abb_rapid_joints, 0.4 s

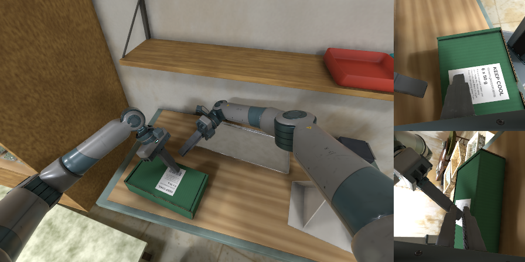R joints 72 9 -103 44 -22 88 -32, 570 60 962, -66 67 -33, 31 -14 -94, 12. L joints 42 32 -47 106 82 -92 -56, 506 83 939, -22 -49 -85, -91 41 0, 0. Torso joints 815. Base. Head 0 46. Camera 138 0 1541, 69 0 -72, 0 -100 0
T_ROB_R: MoveAbsJ [71.6,9.2,-103.2,44.5,-22.0,88.2,-32.1], vmax, fine, tool0;
T_ROB_R: g_MoveTo 12.2;
T_ROB_L: MoveAbsJ [42.1,32.5,-47.4,106.4,81.7,-92.2,-56.5], vmax, fine, tool0;
T_ROB_L: g_MoveTo 0.0;
Set_torso [815.1];
Set_base [0.0,0.0,0.0];
Set_head [-0.1,45.9];

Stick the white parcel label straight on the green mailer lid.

T_ROB_R: MoveAbsJ [71.6,9.1,-103.1,44.3,-22.0,88.3,-32.2], vmax, fine, tool0;
T_ROB_L: MoveAbsJ [41.5,32.3,-47.8,105.6,80.8,-91.4,-57.4], vmax, fine, tool0;
Set_base [0.0,-0.2,0.0];
